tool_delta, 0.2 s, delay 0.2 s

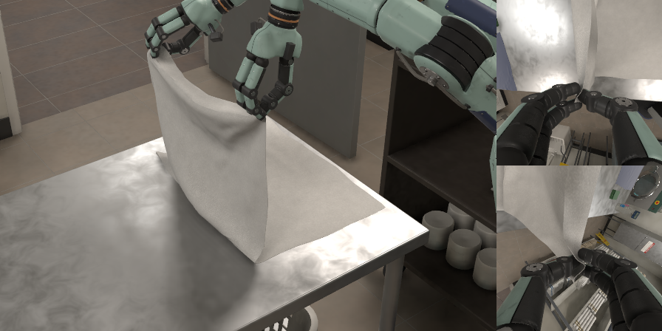R -218 875 1746, -81 58 -11, -45 -72 -52, 0, tips 0 -9 174, 15 6 173, -15 8 174. L 19 836 1405, -24 96 -17, 78 29 55, 0, tips 0 8 174, 15 -7 174, -15 -5 173. Camera 1191, 0 57 82, 100 0 0

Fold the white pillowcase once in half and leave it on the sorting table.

R500500500t500509496i500492496m500490495 L500500500t500491497i500509496m500507497
